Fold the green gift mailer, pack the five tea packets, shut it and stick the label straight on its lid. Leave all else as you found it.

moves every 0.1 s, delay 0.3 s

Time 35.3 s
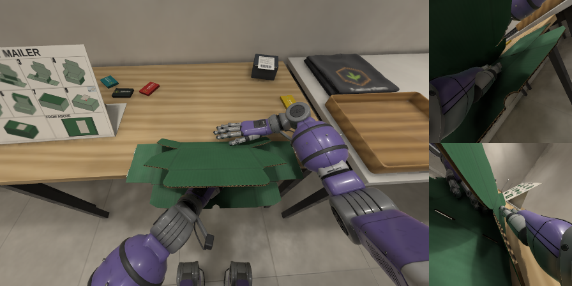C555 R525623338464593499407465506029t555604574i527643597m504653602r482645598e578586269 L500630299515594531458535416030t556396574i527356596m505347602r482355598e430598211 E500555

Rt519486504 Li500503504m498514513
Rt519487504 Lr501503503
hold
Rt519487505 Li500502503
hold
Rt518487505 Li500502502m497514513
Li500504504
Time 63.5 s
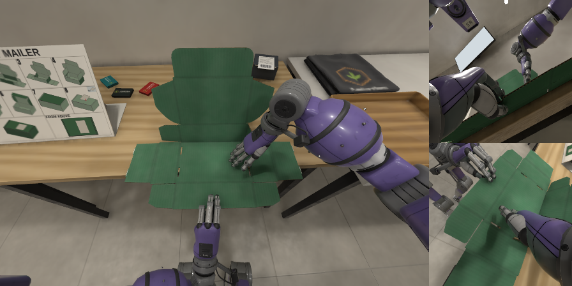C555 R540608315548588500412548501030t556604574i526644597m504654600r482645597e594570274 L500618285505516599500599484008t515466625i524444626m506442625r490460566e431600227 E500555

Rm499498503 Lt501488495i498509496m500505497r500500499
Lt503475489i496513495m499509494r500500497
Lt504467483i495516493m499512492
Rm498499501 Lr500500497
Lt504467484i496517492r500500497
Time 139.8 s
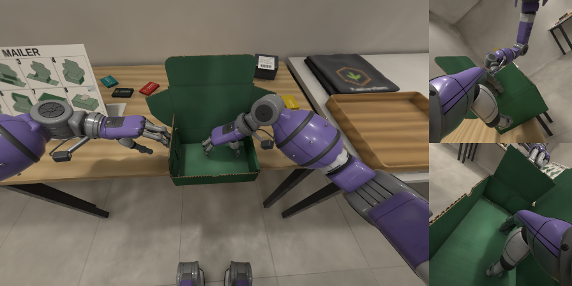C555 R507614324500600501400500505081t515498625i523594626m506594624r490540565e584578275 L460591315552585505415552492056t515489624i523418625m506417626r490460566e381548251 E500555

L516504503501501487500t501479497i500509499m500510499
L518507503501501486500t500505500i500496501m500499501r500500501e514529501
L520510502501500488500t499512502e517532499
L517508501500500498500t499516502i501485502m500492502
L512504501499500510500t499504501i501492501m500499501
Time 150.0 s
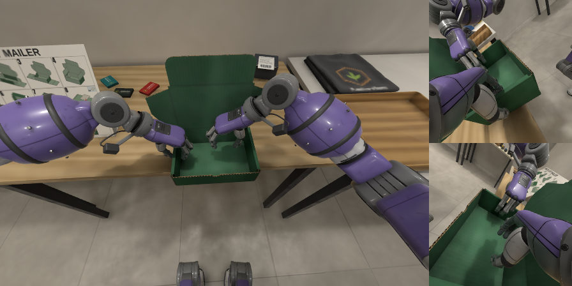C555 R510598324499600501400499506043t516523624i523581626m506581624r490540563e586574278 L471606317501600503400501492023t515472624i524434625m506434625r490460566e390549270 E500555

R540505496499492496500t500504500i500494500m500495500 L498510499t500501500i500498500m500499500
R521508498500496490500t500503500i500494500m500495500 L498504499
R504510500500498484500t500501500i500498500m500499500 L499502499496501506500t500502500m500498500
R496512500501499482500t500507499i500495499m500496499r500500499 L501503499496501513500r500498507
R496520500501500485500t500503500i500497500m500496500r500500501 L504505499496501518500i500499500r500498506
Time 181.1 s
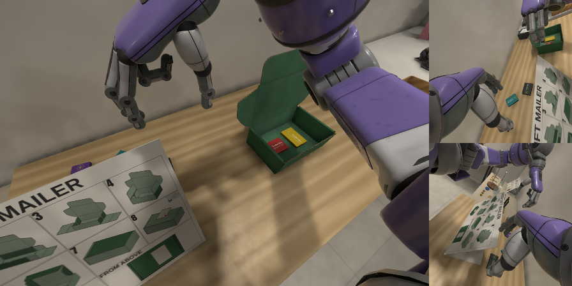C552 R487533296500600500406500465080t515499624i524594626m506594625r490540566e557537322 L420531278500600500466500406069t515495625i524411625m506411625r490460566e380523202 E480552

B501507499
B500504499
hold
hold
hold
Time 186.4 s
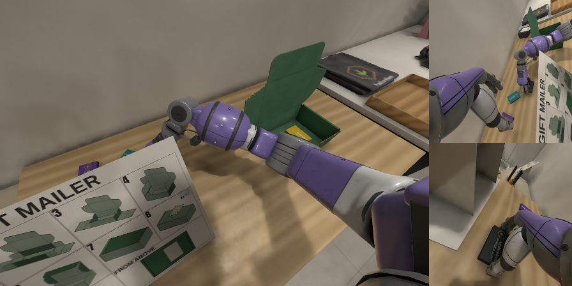C552 R458616319499600500410499457080t515502625i524597626m506597625r490540564e546576305 L420531278500600500466500406069t515495625i524411625m506411625r490460566e380523202 E480552

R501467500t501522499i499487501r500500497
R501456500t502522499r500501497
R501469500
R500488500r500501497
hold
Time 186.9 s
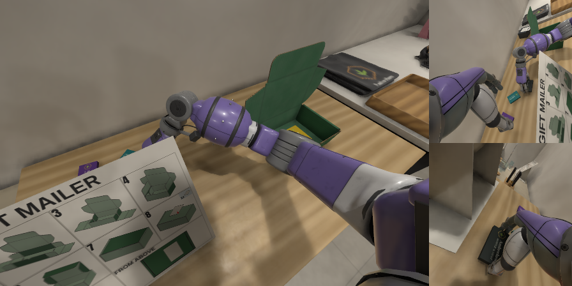C552 R459609319500600500410500457079t514503625i524596626m507597626r490540561e546574306 L420531278500600500466500406069t515495625i524411625m506411625r490460566e380523202 E480552

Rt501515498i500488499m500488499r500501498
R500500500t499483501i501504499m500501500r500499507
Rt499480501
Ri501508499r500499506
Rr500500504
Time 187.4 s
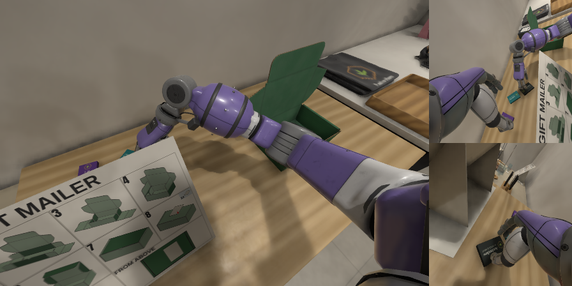C552 R459601319500600500410500457045t516524624i523583627m506585625r490541557e546571308 L420531278500600500466500406069t515495625i524411625m506411625r490460566e380523202 E480552

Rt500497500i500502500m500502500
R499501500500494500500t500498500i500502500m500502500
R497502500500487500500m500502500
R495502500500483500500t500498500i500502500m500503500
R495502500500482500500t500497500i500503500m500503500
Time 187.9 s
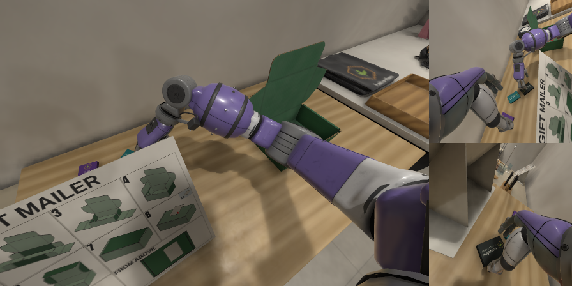C552 R459601319500600500410500457069t515504625i524589625m506588625r490540565e546571308 L420531278500600500466500406069t515495625i524411625m506411625r490460566e380523202 E480552

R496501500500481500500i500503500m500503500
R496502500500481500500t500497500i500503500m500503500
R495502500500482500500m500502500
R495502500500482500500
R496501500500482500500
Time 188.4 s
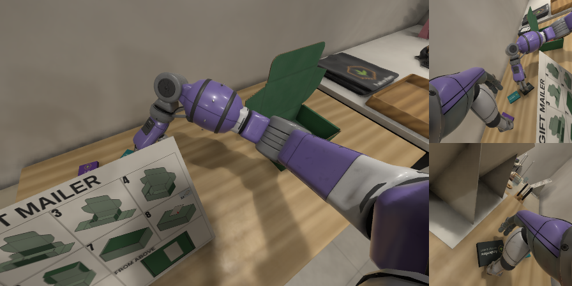C552 R457602319500600500428500430077t515501625i524593626m506593625r490540566e536567310 L420531278500600500466500406069t515495625i524411625m506411625r490460566e380523202 E480552

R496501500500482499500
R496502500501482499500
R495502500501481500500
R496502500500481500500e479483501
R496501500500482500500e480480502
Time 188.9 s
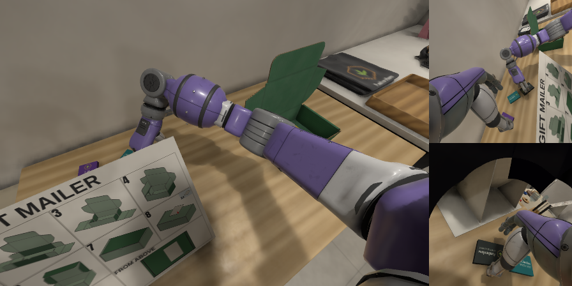C552 R455603319500600500451499413080t515499625i524595626m506594625r490540566e528563311 L420531278500600500466500406069t515495625i524411625m506411625r490460566e380523202 E480552

R498500500500488500500e487486501
R499500500
hold
hold
R499512500500501500500
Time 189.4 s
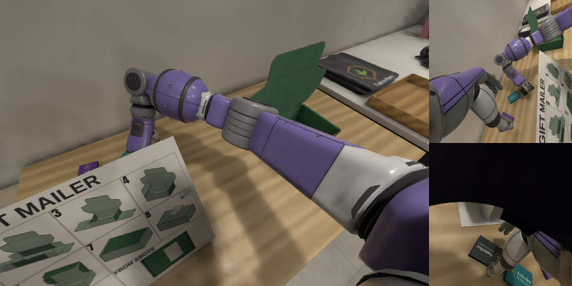C552 R453603319500600500481500402080t515499625i524595626m506594625r490540566e518555311 L420531278500600500466500406069t515495625i524411625m506411625r490460566e380523202 E480552

R499523500500502500500
R500528500
R500524501
R501517501
R500510500
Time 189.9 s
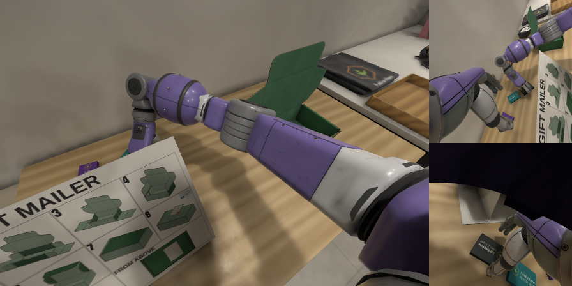C552 R453608319500600499480499402080t515499625i524595626m506594625r490540566e517557310 L420531278500600500466500406069t515495625i524411625m506411625r490460566e380523202 E480552

R500505500
hold
hold
Rt500506500i500498500m500496500r500500499
Rt500514501i499494501m500493500r500500497
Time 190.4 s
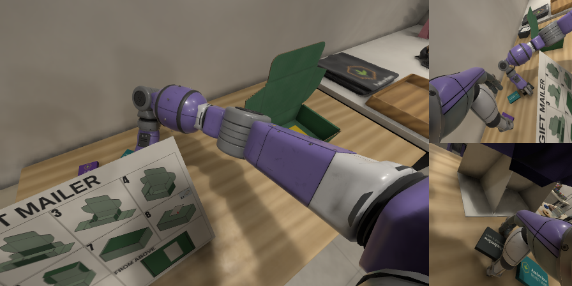C552 R453616320500600499479499402080t515499625i524594626m507594625r490540566e515559308 L420531278500600500466500406069t515495625i524411625m506411625r490460566e380523202 E480552

Rt501522500i499489500m499488499
Rt501522499i499489500m499488499r500500497
Rt501519498i500491499m500491499r500500497
Rt501518497i500489499m500489499
Rt501518497i500488499m500487499r500500497
Rt501519496i500487498m500486498r500501497
R500500499t501520496i499488499
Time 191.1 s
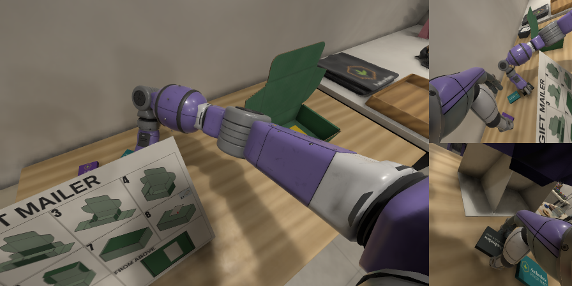C552 R453615320500600500479500402053t516516625i523583626m506583624r490540562e515559308 L420531278500600500466500406069t515495625i524411625m506411625r490460566e380523202 E480552

R500494499r500501498
R500484499t501522496i499490499r500501498
R500467499
R500457499
R500468499r500501499
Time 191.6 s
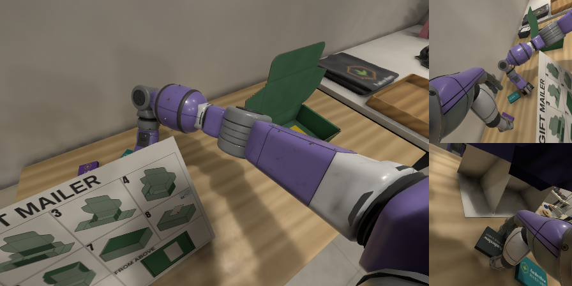C552 R453614319500600500479500402050t516515624i523580626m506580625r490541558e516559308 L420531278500600500466500406069t515495625i524411625m506411625r490460566e380523202 E480552

R500488499
hold
hold
R514482506501505500500e524490513
R527464512503511501500e545484522
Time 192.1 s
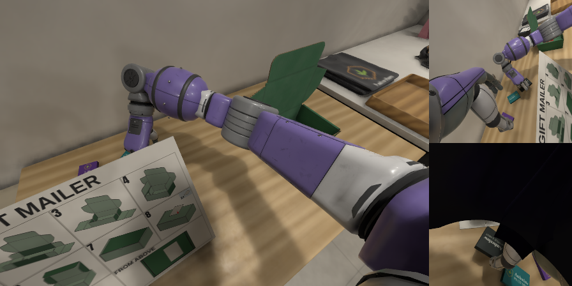C552 R453601319500600500479500402050t516515624i523580625m506580625r490543556e518555311 L420531278500600500466500406069t515495625i524411625m506411625r490460566e380523202 E480552

R536456515503514502500e555479523
R538457513502514502500e553482517
R540459510501514502500e553486511
R544464506501515501500
R549474501500515500500
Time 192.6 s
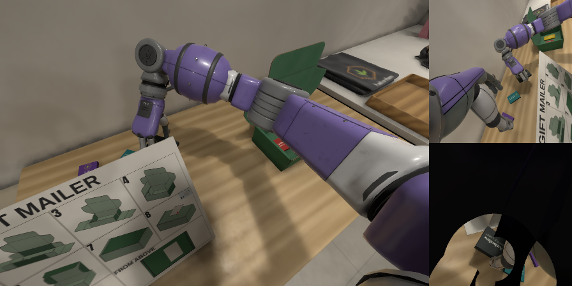C552 R465585324498600504463503407050t516515624i523580625m506580625r490543556e537548319 L420531278500600500466500406069t515495625i524411625m506411625r490460566e380523202 E480552

R552485496499515500500
R554497494498513500500
R554505493497511499500
R555510494497509499500e557500479
R555511496498508499500e554498475
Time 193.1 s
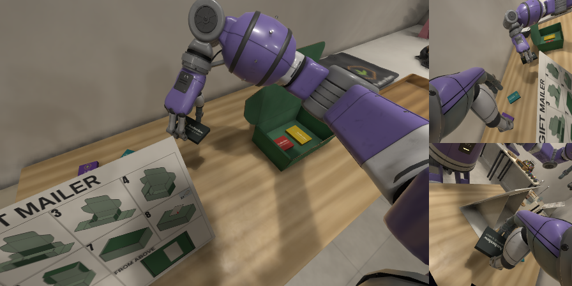C552 R487573325498600506442504419050t516515624i523580625m506580625r490543556e561546319 L420531278500600500466500406069t515495625i524411625m506411625r490460566e380523202 E480552

R556512501498508499500e549499472
R557513505498508499500e545496470
R555513509498508499500e540491471
R555512511498508499500e536487472
R554512514499507499500e529487475
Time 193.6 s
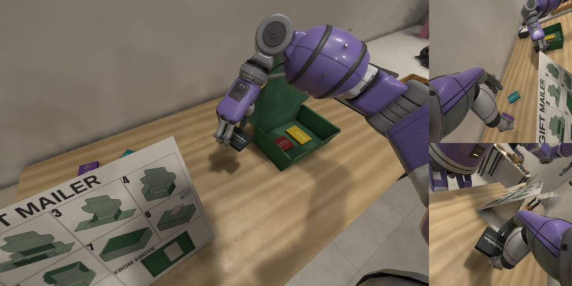C552 R516578323499600503429502429050t516515624i523580625m506580625r490543556e590546308 L420531278500600500466500406069t515495625i524411625m506411625r490460566e380523202 E480552

R554512517499507499500e524486477
R551514522499507499500
R548516527499508500500
R545519532500508500500
R540519533500507500500
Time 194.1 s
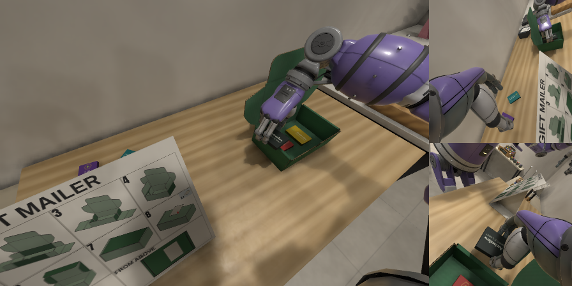C552 R545585330500600500420500440050t516515624i523580625m506580625r490543556e608541294 L420531278500600500466500406069t515495625i524411625m506411625r490460566e380523202 E480552

R524512522500504499500
R509504509500502499500
R500500501
hold
R500503500
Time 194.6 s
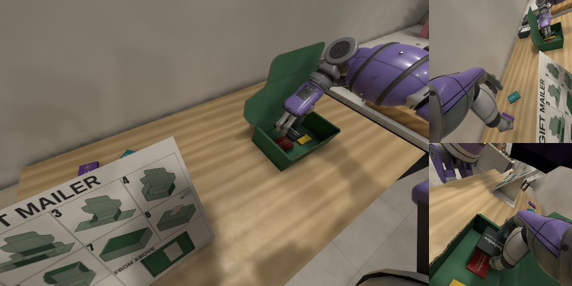C552 R563592343500600499414499449050t516515624i523580625m506580625r490543556e608541292 L420531278500600500466500406069t515495625i524411625m506411625r490460566e380523201 E480552

R501516501
R501531501
R501540501
R500540501501500500500
R501531499
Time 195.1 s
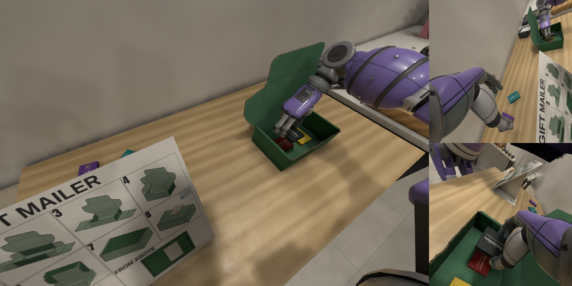C552 R563599344500600499414500449050t516515624i523580625m506580625r490543556e608543293 L420531278500600500466500406069t515495625i524411625m506411625r490460566e380523202 E480552

R500518498t501516497i500493499m500491498
R500507499t500506500i500498500m500497500
R500502500t500499500i500501500m500501500
Rt500499500i500502500
Rt500499500i500502500m500502500
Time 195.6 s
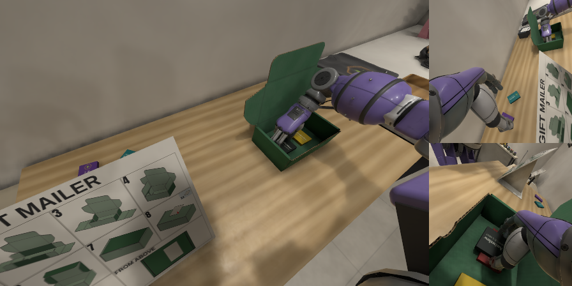C552 R563612344500600500414500449051t516514624i524580625m507580625r490543556e606548293 L420531278500600500466500406069t515495625i524411625m506411625r490460566e380523202 E480552

Rt500498500i500503500m500502500
Rt500494500i500506500m500506500r500499502
Rt500491500i500509500m500509500r500499505
R500501500t499492500i500510500m500509500r500499505
Rt499497500i500508500r500499505
Rm499504501r500499505
Ri500498500r500499505
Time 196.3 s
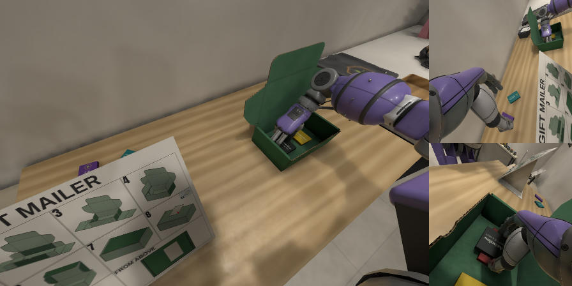C552 R564612344500600500414500449067t516506625i524588625m507588625r490542559e606548293 L420531278500600500466500406069t515495625i524411625m506411625r490460566e380523202 E480552

R500498500i500496500
R500485500i500496500e504491500
R501469499m500502500e507484499
R500454498m501500500
R497447497t500499500i500501500m501498500
